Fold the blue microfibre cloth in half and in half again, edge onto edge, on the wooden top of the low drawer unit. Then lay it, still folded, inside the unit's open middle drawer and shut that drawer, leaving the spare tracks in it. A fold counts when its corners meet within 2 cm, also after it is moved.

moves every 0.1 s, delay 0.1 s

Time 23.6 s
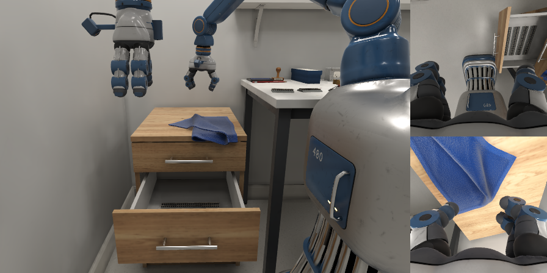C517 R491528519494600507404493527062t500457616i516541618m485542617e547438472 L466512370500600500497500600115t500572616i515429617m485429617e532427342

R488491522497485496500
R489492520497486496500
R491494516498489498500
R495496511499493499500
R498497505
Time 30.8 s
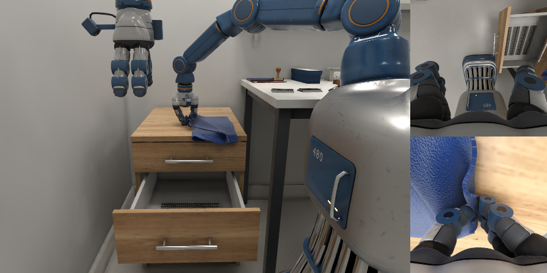C517 R475563512498600507402500481000t500487616i516507619m485509620e532470472 L466512370500600500497500600115t500572616i515429617m485429617e532427342

R507480505499495503500
R510471507498492504500
R514467510497490506500
R518467512497490507500
R522470516497490507500
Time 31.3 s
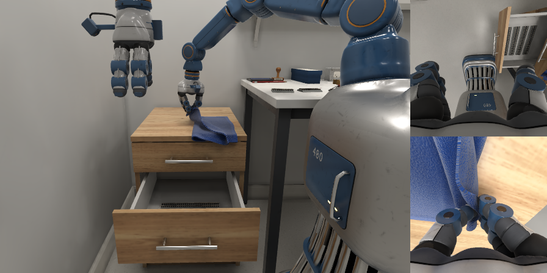C517 R481550516489599503406491468000t500488616i516507619m484509620e539458476 L466512370500600500497500600115t500572616i515429617m485429617e532427342

R525475518497489506500
R528483520497489507500
R530490521497488507500
R531500522497488507500
R530508521497488508500
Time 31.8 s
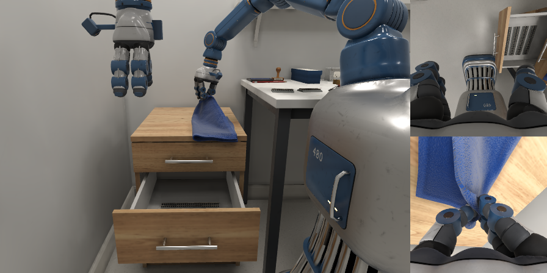C517 R494540526478597495415478451000t500488616i516507619m484509620e557449485 L466512370500600500497500600115t500572616i515429617m485429617e532427342

R527518519497488508500
R523523516497489507500
R518525513497490506500
R513524509498492505500
R508521506499494504500
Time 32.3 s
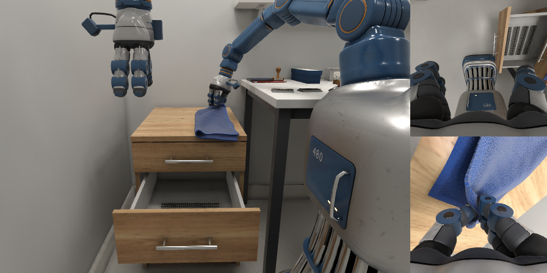C517 R507550536468593483431465437000t500488616i516507619m483509620e569461494 L466512370500600500497500600115t500572616i515429617m485429617e532427342

R505517503499495503500
R504512502499497502500
R502507501500498501500
R501503501
hold
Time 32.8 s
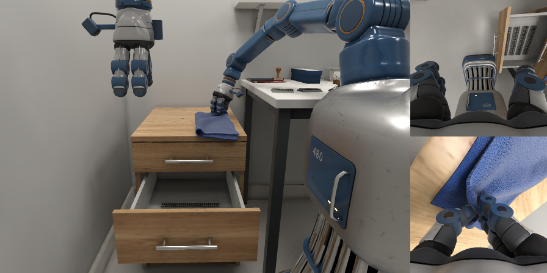C517 R510558538464591479439460432000t500488616i516507619m483509620e571470496 L466512370500600500497500600115t500572616i515429617m485429617e532427342

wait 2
Rt500509494i499494497m502494496
R500499500t500492500i499510502m502510501
Rt500477501i499528501m502528500
Rt500470501i499532499m502531499
Ri499529497
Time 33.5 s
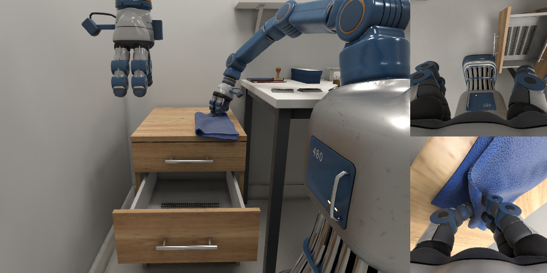C517 R510558538464591479439460432021t500477617i516519621m485521620e571471496 L466512370500600500497500600115t500572616i515429617m485429617e532427342

Rt500483499i500517497m500515497
Ri500511498m500510498
hold
Ri500504499
hold
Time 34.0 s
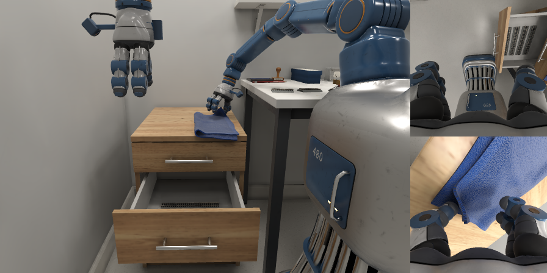C517 R510558538464591479439460432065t500455616i515542618m485542618e571471496 L466512370500600500497500600115t500572616i515429617m485429617e532427342

hold
R500499500
hold
R500498500
R500496500
R500492499
R500486499
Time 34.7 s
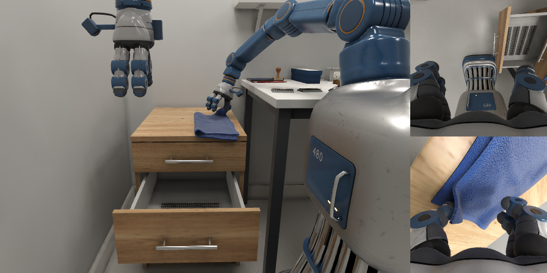C517 R510557538464591479439460432066t500455616i515543617m485543618e571470496 L466512370500600500497500600115t500572616i515429617m485429617e532427342

R500478500
R499475498501498499500
R496475494502495498500
R492478488503491497500
R488482483505488495500
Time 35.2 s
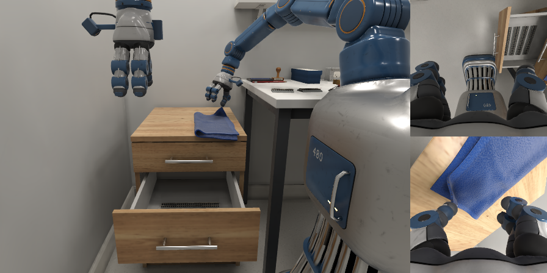C517 R509545536467592479442463428066t500455616i515543617m485543618e571461494 L466512370500600500497500600115t500572616i515429617m485429617e532427342

R486485481507487494500
R486486480508486493500
R486486479508485493500
R485486479507485493500
R485486479507486493500
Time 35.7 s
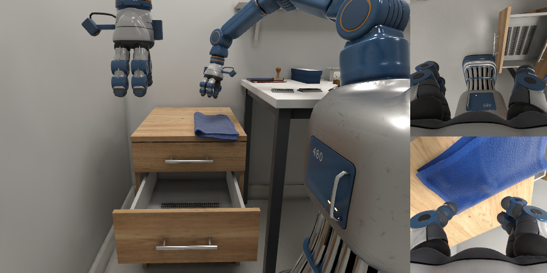C517 R501537525483598486460480410066t500455616i515543617m485543618e564450488 L466512370500600500497500600115t500572616i515429617m485429617e532427342

R486486479507486494500
R486486479507486494500
R487488481507487494500
R489490484506489495500
R492493488504492496500
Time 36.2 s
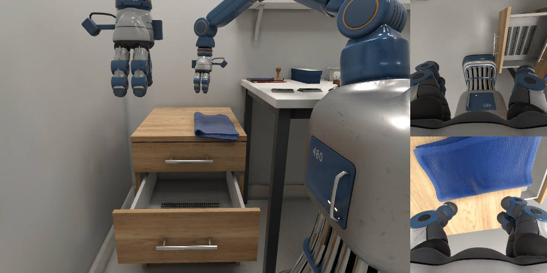C517 R493530514497600497484497401066t500455616i515543617m485543618e556442480 L466512370500600500497500600115t500572616i515429617m485429617e532427342

R496495494502496498500
hold
hold
R500500500
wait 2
R503505499500499500500t500497500i500503500m500503500
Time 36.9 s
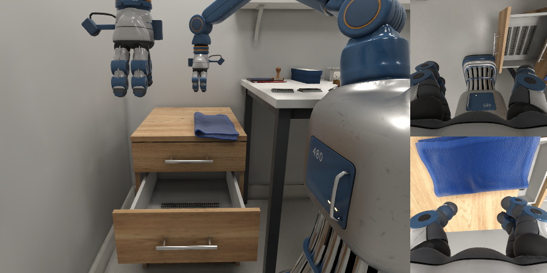C517 R492528511500600500489500401066t500455616i515543617m485543618e553441478 L466512370500600500497500600115t500572616i515429617m485429617e532427342

R506512498500498500500t500493500i500507500m500507500
R511522497500496500500m500507500
R516530496500495500500
R518536496500494500500
R518538495500494500500
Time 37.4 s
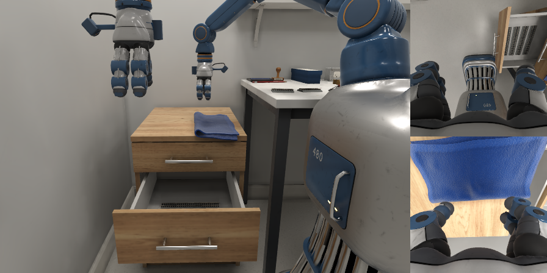C517 R496538510500600500494500400078t500449616i515549618m485549618e554442480 L466512370500600500497500600115t500572616i515429617m485429617e532427342

R515535496500495500500
R511530497500496500500
R507525498
R503520499
R501516500
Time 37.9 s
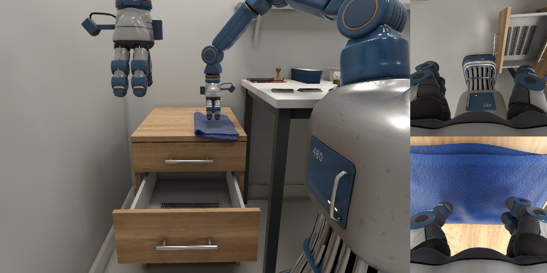C517 R503556508500600500503500400080t500448616i515550617m485550618e554449483 L466512370500600500497500600115t500572616i515429617m485429617e532427342

R501514500
R500510500
R500506500
hold
hold
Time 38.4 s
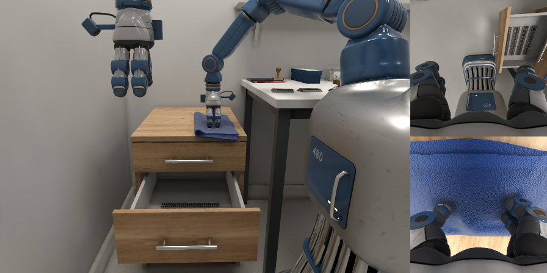C517 R503562508500600500503500400080t500448616i515550617m485550618e553454484 L466512370500600500497500600115t500572616i515429617m485429617e532427342

hold
R500501500
Ri500501500
hold
R500501499m499501500
R500501496
R500501493t500500499
R501501493500499500500
R501501494
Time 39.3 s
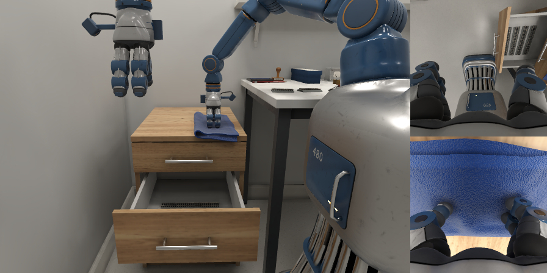C517 R503563507500600500503500400080t500448616i515550617m485550618e552453484 L466512370500600500497500600115t500572616i515429617m485429617e532427342

R500501496
Rm500501499
hold
Rt500500501
Rm500501500
R500499500t500504501i500498500m500496501
R500494500t500505500i500495500m500494501
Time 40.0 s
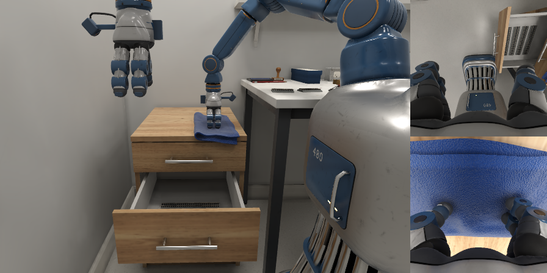C517 R504563505500600500503500400081t500447616i515550617m485551617e552453483 L466512370500600500497500600115t500572616i515429617m485429617e532427342

R501488498
R501482494503500500500t500500499i500499500m500499500
R502479488506500500500t500505500i500496500m500496500
R503484480510500500500t500510499i500492499m500492499
R504491472514500500500t500502500i500499500m500499500
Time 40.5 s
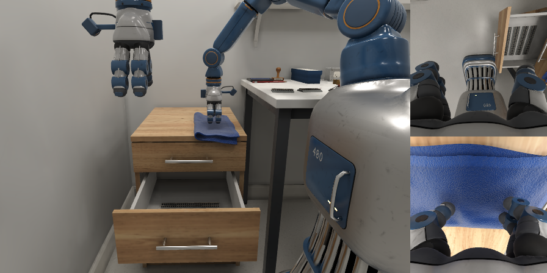C517 R504556502500600504503504400072t500452616i515547617m485546618e553445480 L466512370500600500497500600115t500572616i515429617m485429617e532427342

R505495467516500500500i500501500m500501500
R506497464517501501500i500502500
R506498463518501501500i500501500
R505498463518500500500e464493438
R505498464518500500500
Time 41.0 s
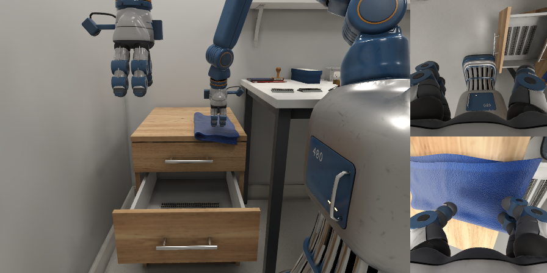C517 R507553486499595530503530405067t500454616i515544617m485544617e537431454 L466512370500600500497500600115t500572616i515429617m485429617e532427342

R505500466518501501500
R504505471518501501500
R503512477518500501500
R502521486518500501500
R501527495517500501500
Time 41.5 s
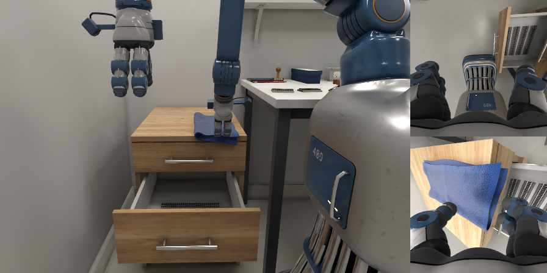C517 R510555468498580561502561421068t500454616i515544617m485544617e523437429 L466512370500600500497500600115t500572616i515429617m485429617e532427342

R500528501515500500500
R500525505513500500500
R500516509508500500500
R500508513504500500500
R500503515
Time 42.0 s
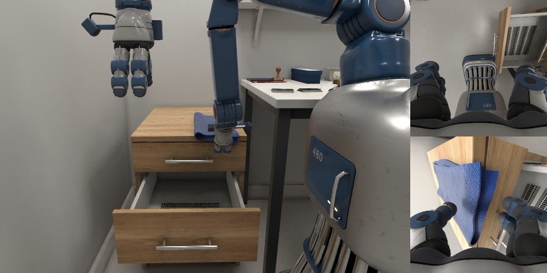C517 R510569468498558581502581442068t500454616i515544617m485544617e512460417 L466512370500600500497500600115t500572616i515429617m485429617e532427342

R501501515
R500499511
R500499507
hold
R500500501
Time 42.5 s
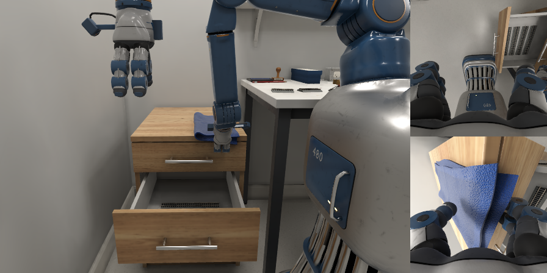C517 R510569475497557582502582443068t500454616i515544617m485544617e512462421 L466512370500600500497500600115t500572616i515429617m485429617e532427342

hold
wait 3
R501498499t500505500i500495500m500495500
R501496497
R500495496t500505500i500495500m500495500
R500496497t500505500i500495500m500495500
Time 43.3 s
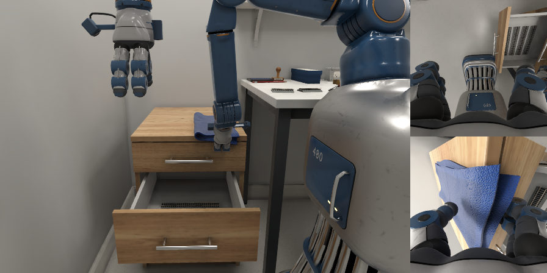C517 R510569474497557582502582443063t500457616i515542617m485542617e512461420 L466512370500600500497500600115t500572616i515429617m485429617e532427342

R500496498t500505500i500495500m500495500
R500496498t500505500i500495500m500495500
R500497497t500505500i500495500m500495500
R500497497t500505500i500495500m500495500
R500497498t500505500i500495500m500495500
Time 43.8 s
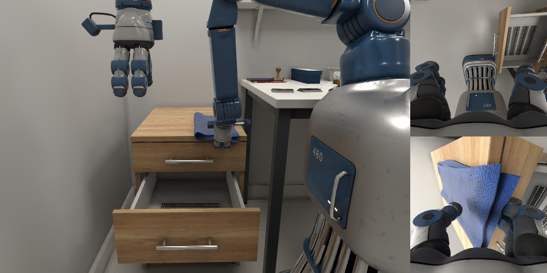C517 R510567473497557582502582443050t500463616i515536617m485535617e512459420 L466512370500600500497500600115t500572616i515429617m485429617e532427342

R501497499t500504500i500495500m500495500
R501498499t500505500i500495500m500495500
R500498499t500504500i500495500m500495500
R500498498t500504500i500495500m500495500
Rt500504500i500495500m500495500
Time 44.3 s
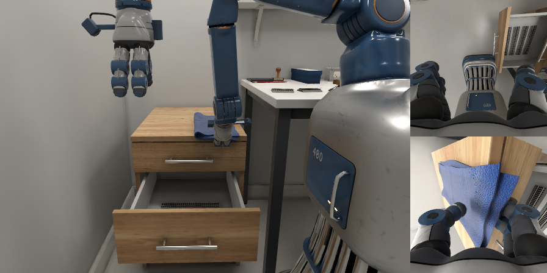C517 R510566472497557582502582443038t500469616i515530617m485530618e513458419 L466512370500600500497500600115t500572616i515429617m485429617e532427342

R500498499t500504500i500495500m500495500
Rt500504500i500495500m500494500
Rt500504500i500495500m500494500
R501499499t500505500i500495500m500494500
Rt500505500i500495500m500494500
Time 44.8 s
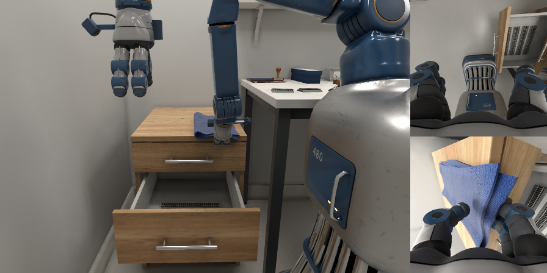C517 R510565472497557582502582443025t500475616i515523618m485522618e513457419 L466512370500600500497500600115t500572616i515429617m485429617e532427342

Rt500505500i500494499m500494499
R500499500t500505500i500494499m500494499
Rt500505500i500495500m500493502
R500499500t500505500i500495501m500494503
Rt500505500i500494503m500492501
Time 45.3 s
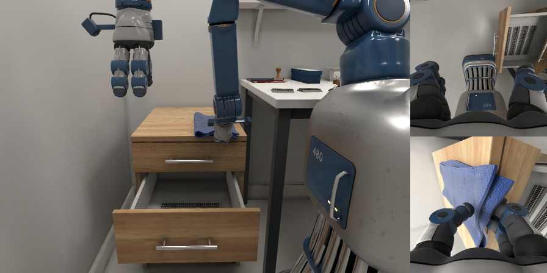C517 R510565471497557582502582443011t500482616i515516617m485515618e513457419 L466512370500600500497500600115t500572616i515429617m485429617e532427342

Rt500505500i500493502m500492498
Rt500505500i500493500
Rt500506500i500493498m500495498
Rt500506499
Rt500501499i500495498
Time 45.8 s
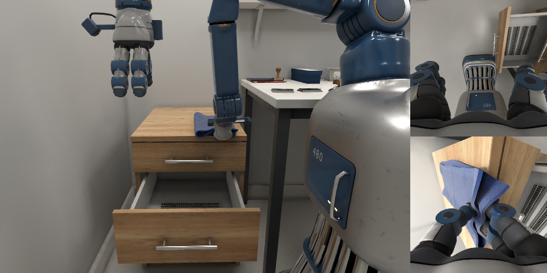C517 R510565471497557582502582443000t500487617i515511621m485510620e513456419 L466512370500600500497500600115t500572616i515429617m485429617e532427342

Rm500499500
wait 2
Rt500503499i501500500
Rt500507497i500497499m500496499
Rt500510495i500494497m500493497
Rt500512493i500491496m500490496
hold
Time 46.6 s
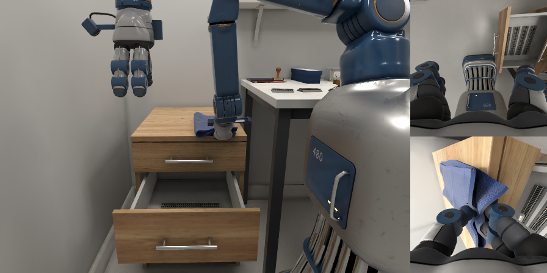C517 R510565471497557582502582443000t500488617i515509620m485510620e513456419 L466512370500600500497500600115t500572616i515429617m485429617e532427342

hold
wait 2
Ri500492496
R501499501
R501495503498500500500
R500488506495501500500
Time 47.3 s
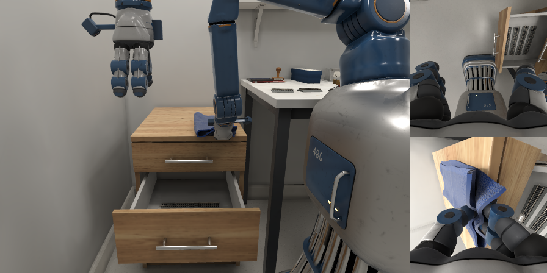C517 R510564471497557582502582443000t500488617i515508620m485509620e513456419 L466512370500600500497500600115t500572616i515429617m485429617e532427342

R500478513491501500500t500508495i500494497m500494497
R500471519488500500500
R500469525487500500500
R499470529486500499500t500509495i500494497m500493497
R499474533486500499500t500510494i499493496
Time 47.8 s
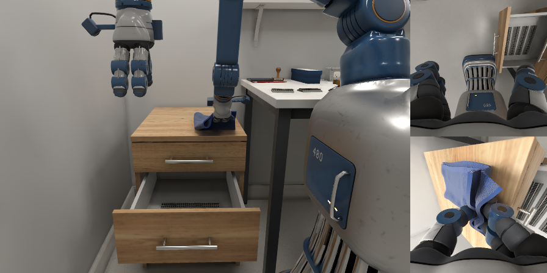C517 R509551481498573568502568427000t500488617i516508620m485509620e522438431 L466512370500600500497500600115t500572616i515429617m485429617e532427342

R499478536487500500500m500492496
R499482538487500500500t500511493i499492496
R498487540486500499500m500491495
R498492542486499499500
R499497543487499499500
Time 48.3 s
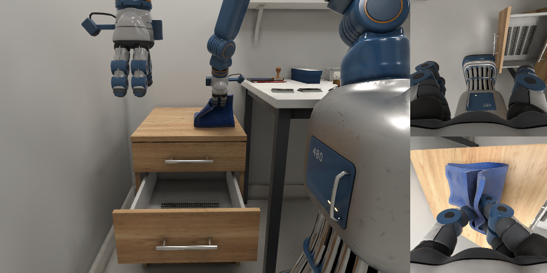C517 R509541500500587549502549413000t500489616i516508620m484509620e538426449 L466512370500600500497500600115t500572616i515429617m485429617e532427342

R499503542486499500500
R499508540485499500500
R500515538485500499500
R500520535486500499500
R500522529487499500500
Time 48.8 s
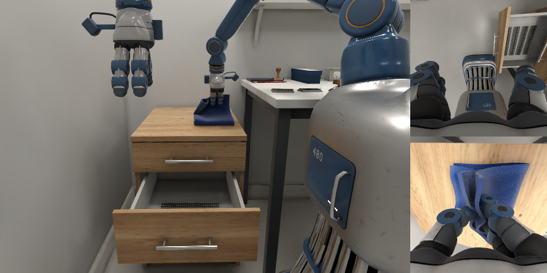C517 R507545525501598522503522402000t500489616i516508620m484510620e552438475 L466512370500600500497500600115t500572616i515429617m485429617e532427342

R500522522488499501500
R500520516490500500500
R500516511492500500500
R500512507495500500500
R501507504497500500500
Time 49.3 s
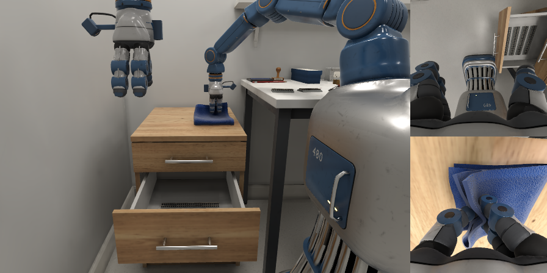C517 R507556534501600502503502400000t500489616i516509620m484510620e554460487 L466512370500600500497500600115t500572616i515429617m485429617e532427342

R500503502
hold
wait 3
Rt500506496i499494497m501493497
R500499502t500493500i499507501m501506501
R500499503t500481501i499520500m501517498
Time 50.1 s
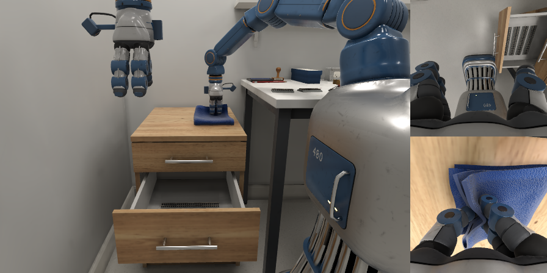C517 R507557535501600500503500400000t500489616i516509620m484510620e554464488 L466512370500600500497500600115t500572616i515429617m485429617e532427342

R500499502t500476500i499525498m501524498
R500499502t500479500i499523498m501523498
R500498502m500515499
R501495501i500509499m500509499
R501490500i500505499m500505499
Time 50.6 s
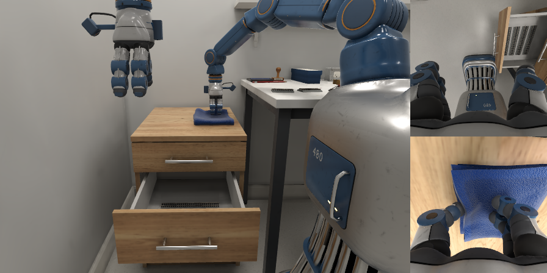C517 R507557537501600500503500400040t500467616i515529619m485529619e553465488 L466512370500600500497500600115t500572616i515429617m485429617e532427342

R500482500
R498476499
R494473494
R489473488
R482474483500499501500
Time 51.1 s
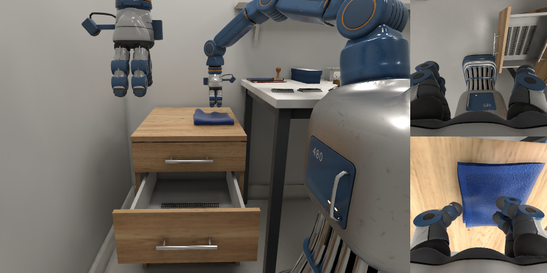C517 R506547536501600500503500400050t500463616i515536618m485535617e554458486 L466512370500600500497500600115t500572616i515429617m485429617e532427342

R479478481
R482484484
R488490489
R494495494
hold
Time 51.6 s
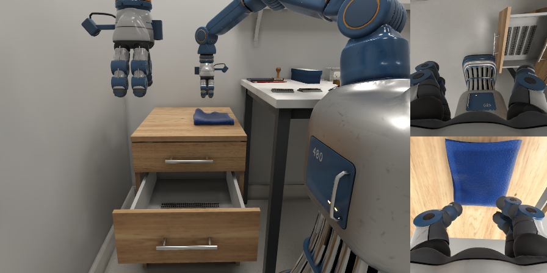C517 R497536527500600500504500400051t500463616i515536618m485535617e551451482 L466512370500600500497500600115t500572616i515429617m485429617e532427342

hold
hold
R504507501500499500500
R508515501
R513526501
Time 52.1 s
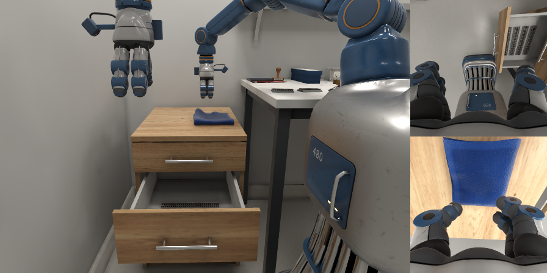C517 R497538527500600500505500400051t500463616i515536618m485535617e551451482 L466512370500600500497500600115t500572616i515429617m485429617e532427342

R516534501500500501500
R515535501
R510531501500499500500
R505524500
R502518500
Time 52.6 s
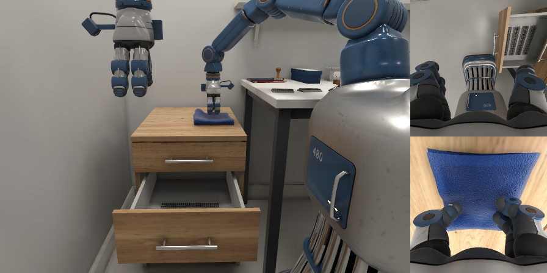C517 R504555527500600500506500400051t500463616i515536618m485535617e553457485 L466512370500600500497500600115t500572616i515429617m485429617e532427342

R501513500
R500508500
R500504500
hold
hold
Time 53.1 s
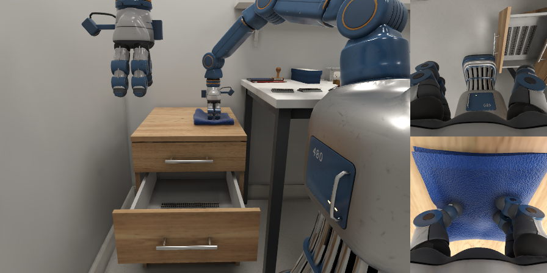C517 R504560527500600500506500400050t500463616i515536618m485536617e552461486 L466512370500600500497500600115t500572616i515429617m485429617e532427342

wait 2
R500501500
R500501498i500499499
R500501493
R501501484
R501501475
R501500470500501500500t500501500i501501500
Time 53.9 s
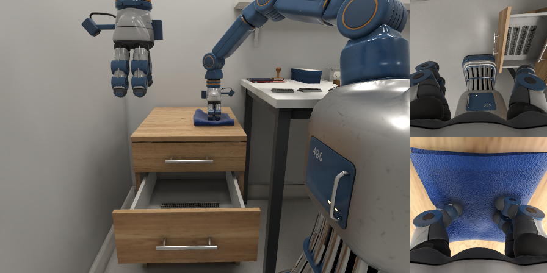C517 R504561522500600500506500400050t500463616i515534617m485535617e552459486 L466512370500600500497500600115t500572616i515429617m485429617e532427342

R501501468i501502501
R501501467
R502500467m499502500
R501500466499501500500
R501501466
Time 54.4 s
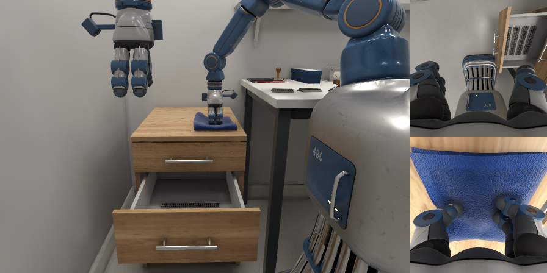C517 R505561506500600501505501400050t500463616i515535617m485535617e550449480 L466512370500600500497500600115t500572616i515429617m485429617e532427342

R501501468
R501501469500500500500i500501501
R501501476m499501501
R501501484
R501501492
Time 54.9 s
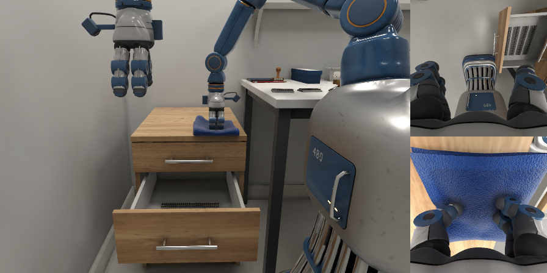C517 R506561489500600500504500400050t500463616i515535618m485535617e546443474 L466512370500600500497500600115t500572616i515429617m485429617e532427342

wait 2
Rm500502500
Ri500502500
R500499500t500498500i501504499m500504500
R500494500t500491500i501511499m500511500
R500488500t500483500i501518499m500518500
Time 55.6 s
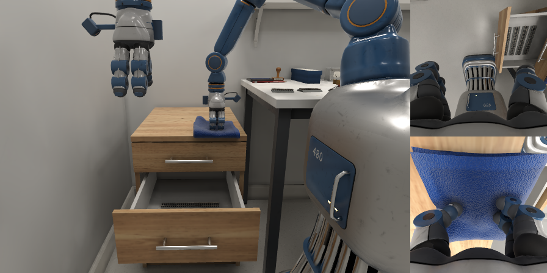C517 R506560487500600500504500400052t500462616i515537617m485537617e546442473 L466512370500600500497500600115t500572616i515429617m485429617e532427342

R500482498503500500500t500481499i500518499m500519499
R500480494507501500500t500491500i500509500m500509500
R500485488511500500500t500498500i499502501m500501500
R500493483515500500500t500502500i500498500
R500498480517500500500
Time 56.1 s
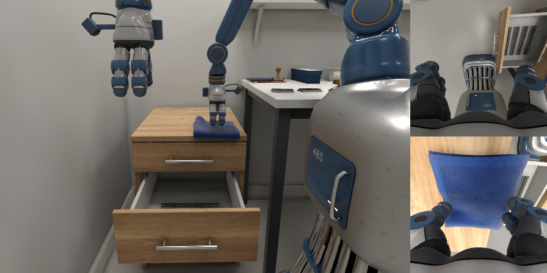C517 R506553484500600510504510401083t500447616i516552617m485552617e545433465 L466512370500600500497500600115t500572616i515429617m485429617e532427342

R500500479517500500500
R501501479517501500500i500499500
R501501479518501501500
R500501481519500501500
R499503483519500500500
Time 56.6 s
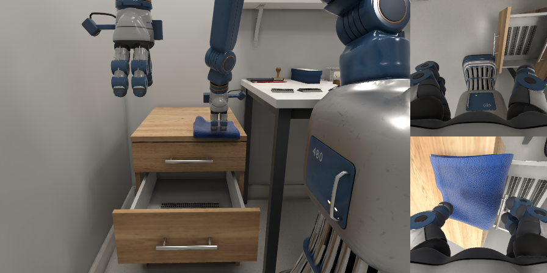C517 R506553472499590544503544410080t500448616i516550617m485551618e525433424 L466512370500600500497500600115t500572616i515429617m485429617e532427342

R499512489519501501500
R499522495519500501500
R500526500517500500500
R501526504515500500500
R501520508510500500500
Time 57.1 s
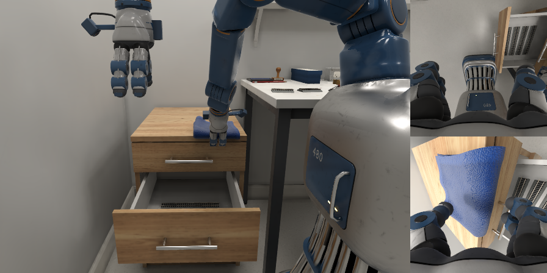C517 R506563468498570571502571430080t500448616i516550617m485551618e519464381 L466512370500600500497500600115t500572616i515429617m485429617e532427342

R501511512505500500500
R500504515502500500500
R500501516
R500500512
R501500508
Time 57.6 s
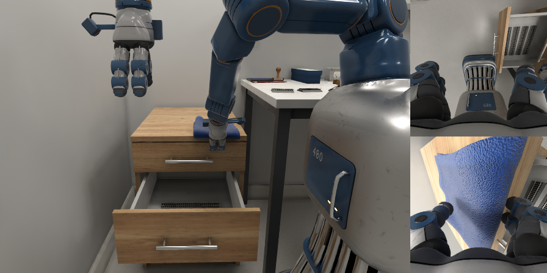C517 R506567475498564577502577436080t500448616i516550617m485551618e518479378 L466512370500600500497500600115t500572616i515429617m485429617e532427342

hold
R500499501
hold
hold
R500499498t500502500i500497500m500499500
R501497496t500505500i500494500m500496499
